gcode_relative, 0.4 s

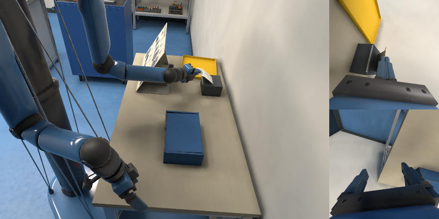R 480 -229 1020, 41 16 -90, -68 71 -19, 94. L 457 553 1017, 46 86 -24, 30 11 95, 0. Base. Camera 649 -525 1677, -24 71 -67, 93 37 6

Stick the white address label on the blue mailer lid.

T2 G91 G1 X1.7 Y-64.2 Z33.1 A-3.7 B9.3 C-0.7 S0.0
